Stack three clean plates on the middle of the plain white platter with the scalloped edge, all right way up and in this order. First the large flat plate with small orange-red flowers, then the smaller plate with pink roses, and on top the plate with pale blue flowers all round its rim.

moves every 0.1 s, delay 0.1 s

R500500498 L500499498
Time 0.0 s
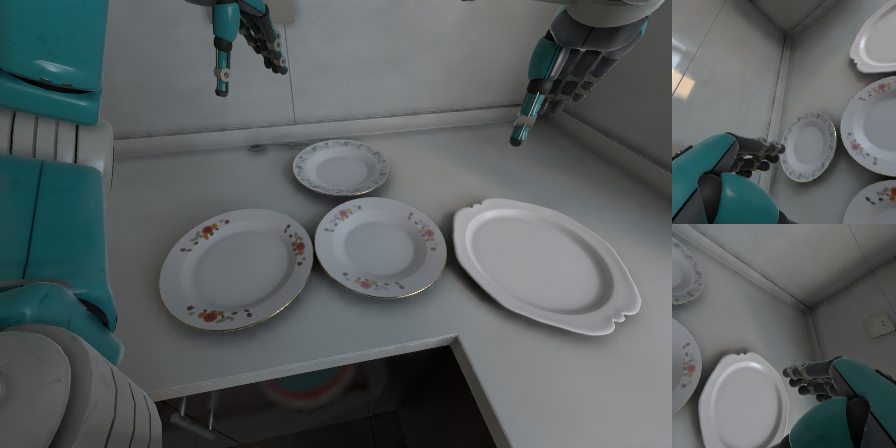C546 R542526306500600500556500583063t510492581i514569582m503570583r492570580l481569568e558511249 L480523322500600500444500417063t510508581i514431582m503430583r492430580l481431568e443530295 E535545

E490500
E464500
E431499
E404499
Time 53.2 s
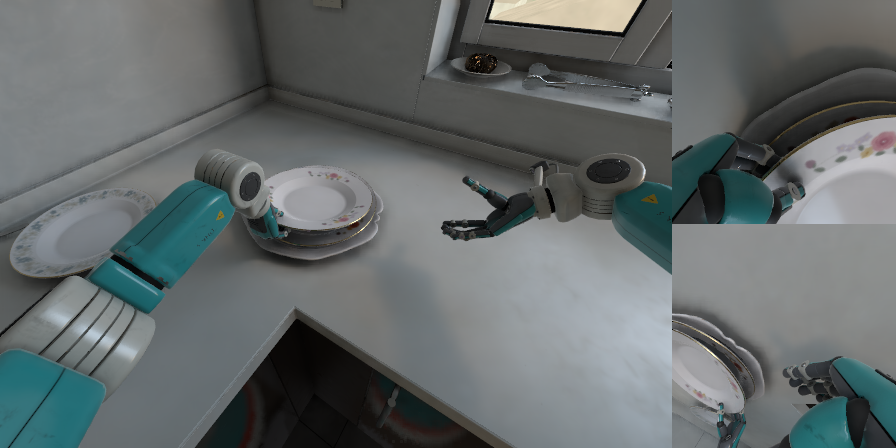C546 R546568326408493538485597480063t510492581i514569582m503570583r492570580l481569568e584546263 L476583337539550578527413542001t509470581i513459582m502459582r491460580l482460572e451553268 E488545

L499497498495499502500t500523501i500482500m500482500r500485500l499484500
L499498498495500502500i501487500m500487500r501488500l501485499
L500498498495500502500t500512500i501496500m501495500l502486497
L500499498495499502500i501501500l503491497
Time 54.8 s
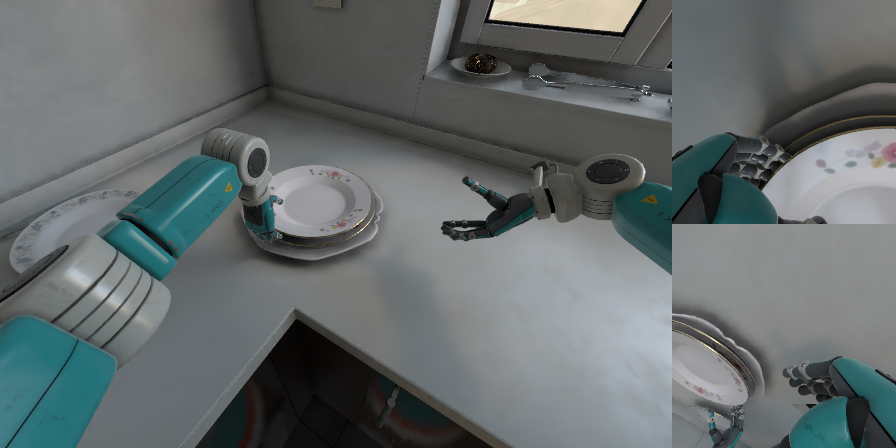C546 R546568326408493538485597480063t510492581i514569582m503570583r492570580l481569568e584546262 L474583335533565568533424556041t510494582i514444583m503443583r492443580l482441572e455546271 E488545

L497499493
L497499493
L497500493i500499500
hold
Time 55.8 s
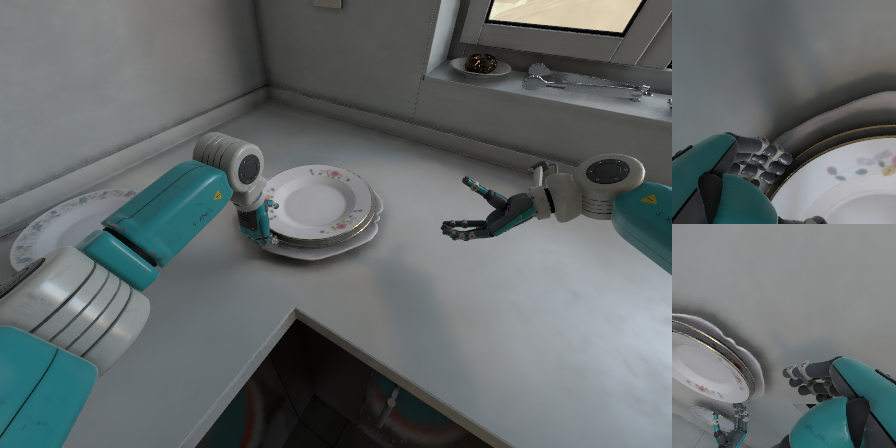C546 R546568326408493538485597480063t510492581i514569582m503570583r492570580l481569568e584546262 L472583333533565568533424556041t510494582i514444583m503443583r492444580l482442572e451547270 E488545

hold
hold
L496495493501499499500t500495500i500505500m500510500r500510500l500505500
L492491490502498498500
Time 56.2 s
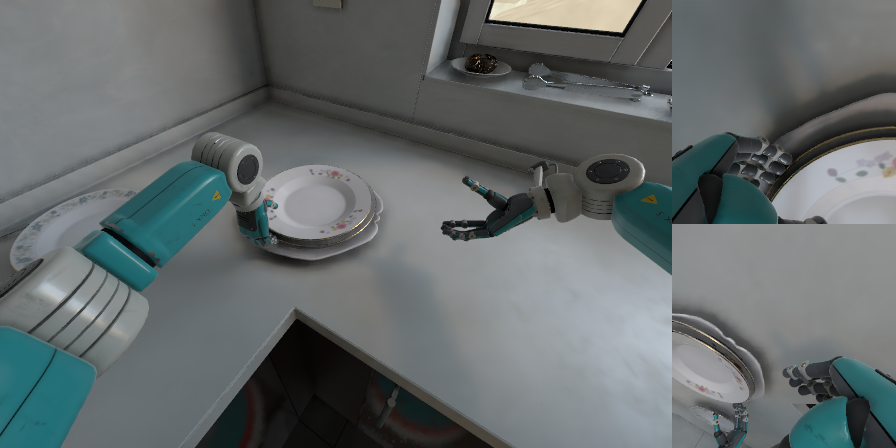C546 R546568326408493538485597480063t510492581i514569582m503570583r492570580l481569568e584546262 L472583333533565569533424556040t510494582i514444583m503444583r492444580l482443572e451547270 E488545

L489490487502497498500t500495500i500505500m500505500r500505500l500505500
L486490485502496499500t500496500i500505500m500503500r500503500l500504500
L482493484503495499500t500496500i500505500l500505500
L478497485503494499500t500496500i500504500
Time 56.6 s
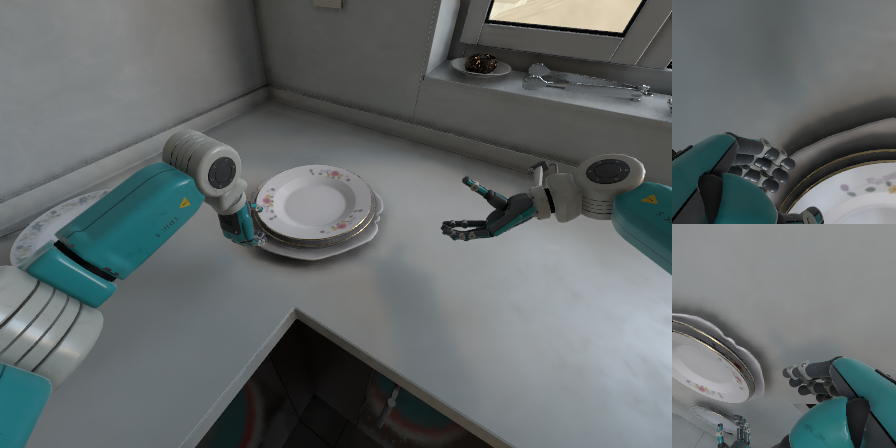C546 R546568326408493538485597480063t510492581i514569582m503570583r492570580l481569568e584546263 L467579328531562572528422555027t510488582i514451583m503453583r492453581l482449572e443549267 E488545

L475500486502492499500t500495500m500502500
L473500486502491500500t501484496i500508498m500505498
L470499485503491500500t500495499i500503499m500502499
L468499484503490500500t500503500i500499500m500498500
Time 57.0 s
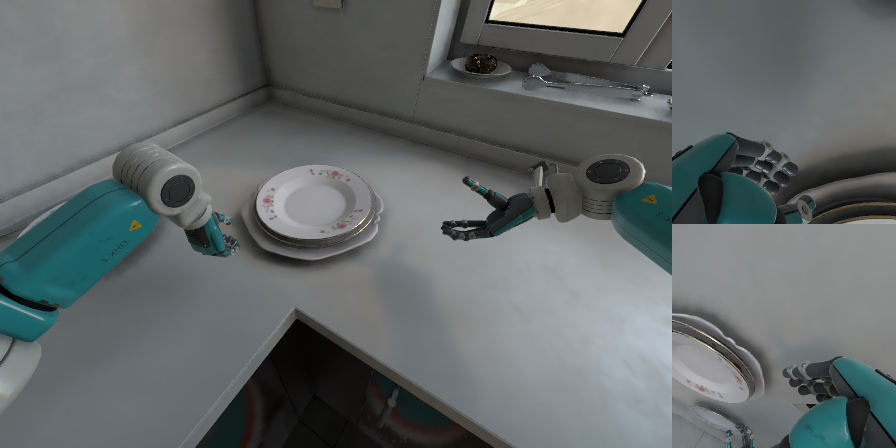C546 R546568326408493538485597480063t510492581i514569582m503570583r492570580l481569568e584546263 L456579322522559578521419555011t511478581i514457582m503457582r492454581l482452572e433551260 E488545

L466500485503490499500t499508502i500496501m500497501
L465500486503490499500
L463501486503489500500
L461501486503489500500
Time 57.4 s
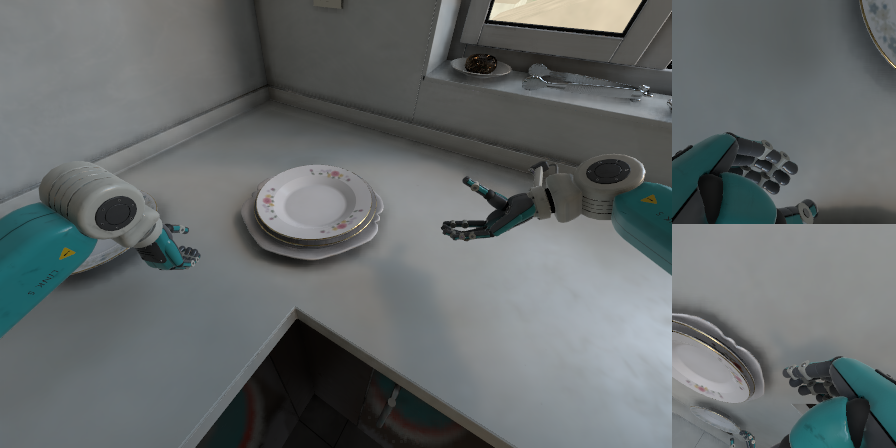C546 R546568326408493538485597480063t510492581i514569582m503570583r492570580l481569568e584547263 L441579317510555583512417554020t510484582i514454582m503454583r492454581l482452572e424551251 E488545

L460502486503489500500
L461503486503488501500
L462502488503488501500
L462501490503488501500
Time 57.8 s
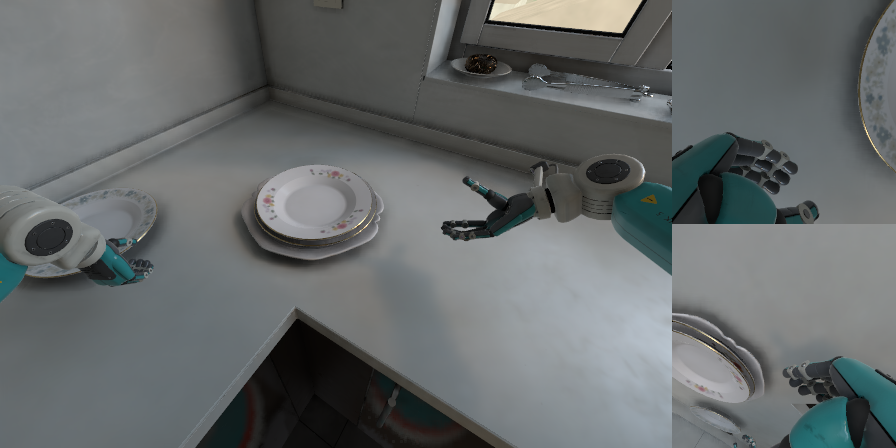C546 R546568326408493538485597480063t510492581i514569582m503570583r492570580l481569568e584547263 L424580311495551586504414552020t510484582i514454582m503454583r492454581l482452572e418550242 E488545

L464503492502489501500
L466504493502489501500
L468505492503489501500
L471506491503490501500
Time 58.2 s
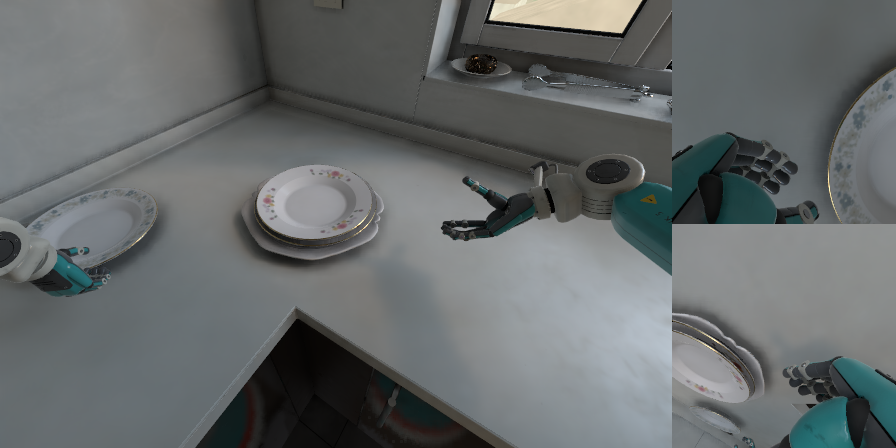C546 R546568327408493538485597480063t510492581i514569582m503570583r492570580l481569568e584547263 L408581308480548585496413548020t510484582i514454582m503454583r492454581l482452572e415549237 E488545

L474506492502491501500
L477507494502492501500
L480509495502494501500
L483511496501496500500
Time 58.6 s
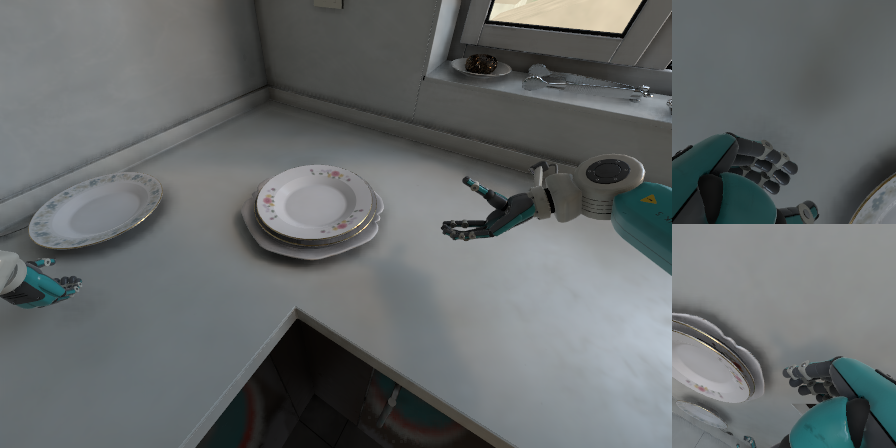C546 R546568327408493538485597480063t510492581i514569582m503570583r492570580l481569568e585547263 L397584306469545584492411545020t510484582i514454582m503454583r492454581l482452572e415549234 E488545

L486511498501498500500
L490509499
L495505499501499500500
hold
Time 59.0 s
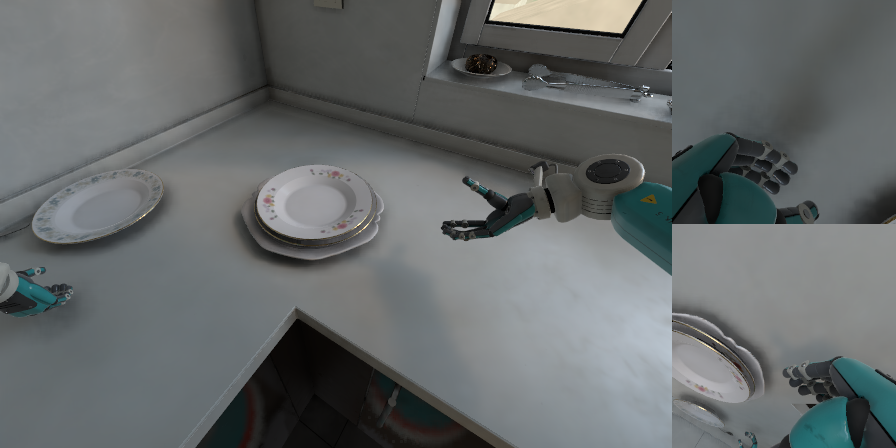C546 R546568327408493538485597480063t510492581i514569582m503570583r492570580l481569568e585547263 L392589305467544583491410543020t510484582i514454582m503454583r492454581l482452572e415551234 E488545

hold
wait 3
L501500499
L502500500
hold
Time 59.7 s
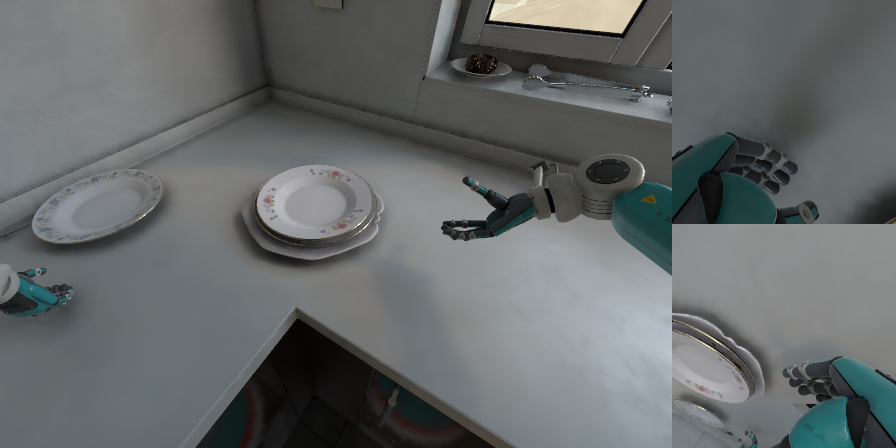C546 R546568327408493538485597480063t510492581i514569582m503570583r492570580l481569568e585547263 L392589305466544583490410543020t510484582i514454582m503454583r492454581l482452572e415551235 E488545

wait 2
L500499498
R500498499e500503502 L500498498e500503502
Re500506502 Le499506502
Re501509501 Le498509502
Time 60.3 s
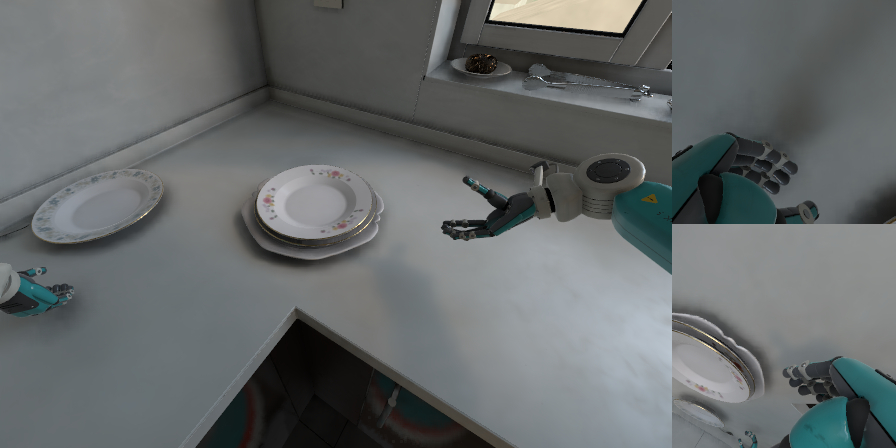C546 R546567327408493538485597480063t510492581i514569582m503570583r492570580l481569568e585546263 L392588305466544583490410543020t510484582i514454582m503454583r492454581l482452572e415551235 E488545

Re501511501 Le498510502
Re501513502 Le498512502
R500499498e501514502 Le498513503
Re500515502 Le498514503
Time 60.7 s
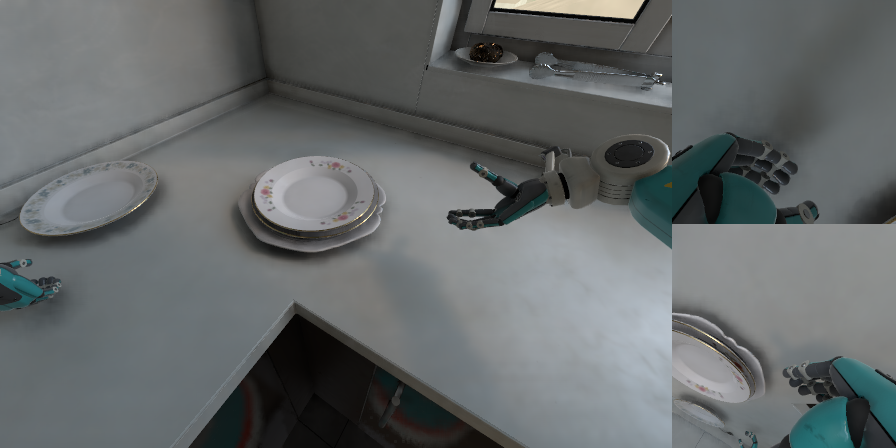C546 R547560326408493539485597480063t510492581i514569582m503570583r492570580l481569568e586543262 L392581304466544583490410543020t510484582i514454582m503454583r492454581l482452572e414548233 E488545

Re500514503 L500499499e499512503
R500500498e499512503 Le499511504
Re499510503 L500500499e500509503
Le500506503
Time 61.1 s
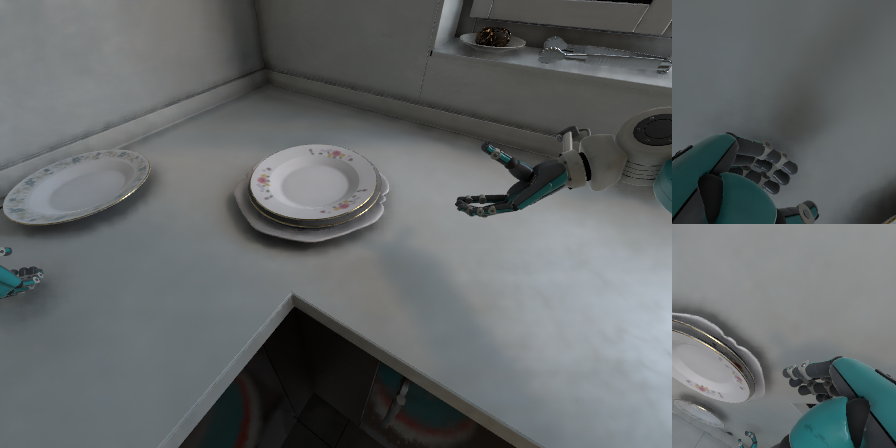C546 R547553324408494539485597480063t510492581i514569582m503570583r492570580l481569568e587541261 L392574303466544583490410543020t510484582i514454582m503454583r492454581l482452572e413546232 E488545

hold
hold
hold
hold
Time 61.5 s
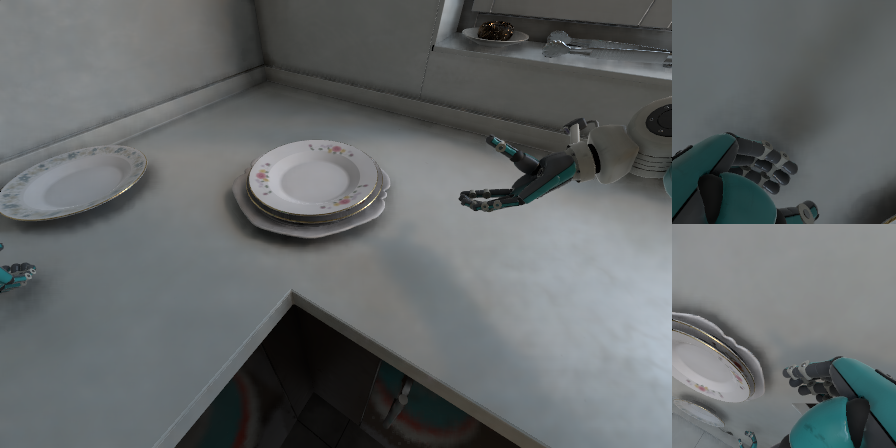C546 R547551324408493538485597480063t510492581i514569582m503570583r492570580l481569568e587541261 L392572303466544583490410543020t510484582i514454582m503454583r492454581l482452572e413545232 E488545

L501499501501499501500t500508500i500492500m500492500r500492500l500492500
L501498505503499501500t500512500i500488500m500488500r500489500l500490500
L501497508505499501500r500490500
L501496510506498501500
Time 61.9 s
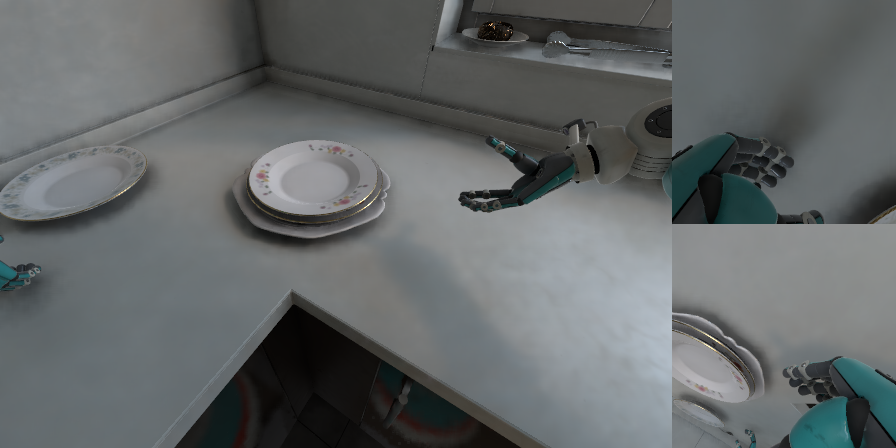C546 R547551324408493538485597480063t510492581i514569582m503570583r492570580l481569568e587541261 L392571304465541584491409540037t510493582i514445583m503445583r492445581l482444572e413545232 E488545

L501496512506497501500
L501497513507497502500
L502499514508497502500
L502501514508497502500
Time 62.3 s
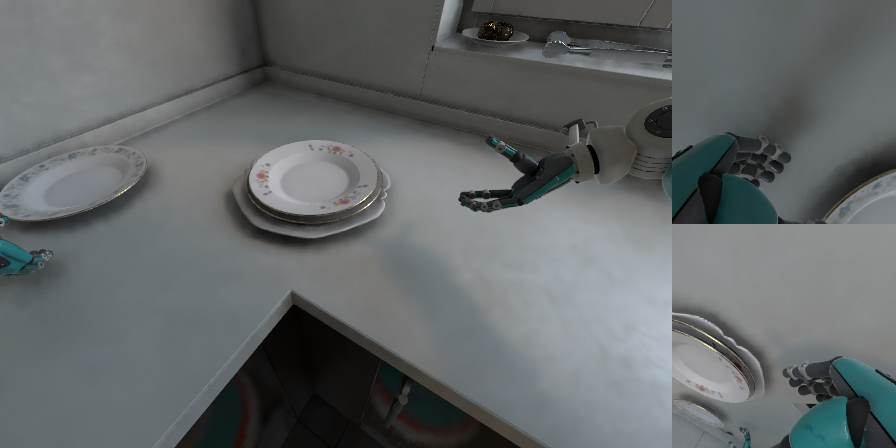C546 R547551324408493538485597480063t510492581i514569582m503570583r492570580l481569568e587541261 L393570310461532586492405531044t510496582i514442582m503442583r492442581l482442572e415546235 E488545

L501501514507497502500
L500501514507498502500
L500501512507498501500
L501501510507498501500
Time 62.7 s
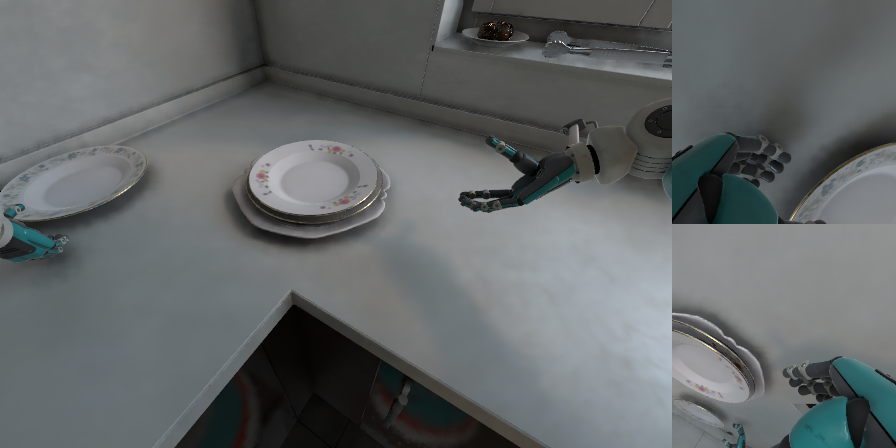C546 R547551324408493538485597480063t510492581i514569582m503570583r492570580l481569568e587541261 L393570317457521588493402520044t510496582i514442582m503442583r492442581l482442572e417548240 E488545

L501501508505499501500
L501501506504499501500
hold
hold
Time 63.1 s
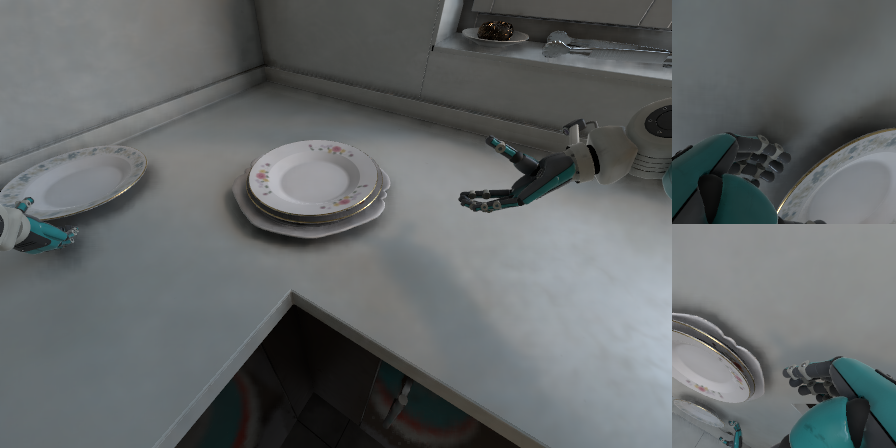C546 R547551324408493538485597480063t510492581i514569582m503570583r492570580l481569568e587541260 L393570321454514588494401513044t510496582i514442582m503442583r492442581l482442572e418550242 E488545

hold
L499500499
L498501500
L497502501
L497502502
